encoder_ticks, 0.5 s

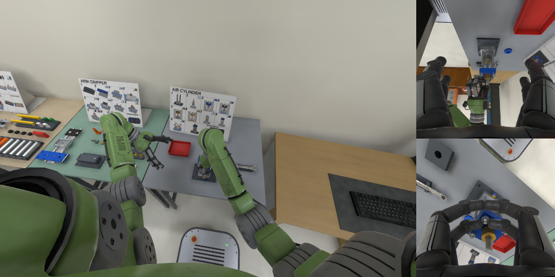R joints -36 -1 36 79 118 150 27, 420 49 151, 0 1 -100, -59 81 0, 0, tips 19 -7 130, 18 4 130, -18 11 131, -18 -13 131. L joints 34 -10 72 37 143 165 -96, 449 281 202, 0 -65 -76, 100 0 0, 126, tips 18 74 147, 18 -74 147, -18 -74 147, -18 74 147. Torso joints 830. Base. Camera 104 12 847, 58 8 -81, 14 -99 0
1642,2038,2457,2946,3393,3758,2360,0,19,-7,130,18,4,130,-18,11,131,-18,-13,131,2430,1929,2869,2472,3671,3920,955,126,18,74,147,18,-74,147,-18,-74,147,-18,74,147,830,0,0,2048

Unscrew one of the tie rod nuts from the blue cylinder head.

1665,2011,2547,2853,3448,3692,1836,0,19,1,125,18,-9,121,-18,-5,121,-18,3,122,2429,1932,2865,2472,3671,3920,957,126,18,74,147,18,-74,147,-18,-74,147,-18,74,147,830,0,0,2048
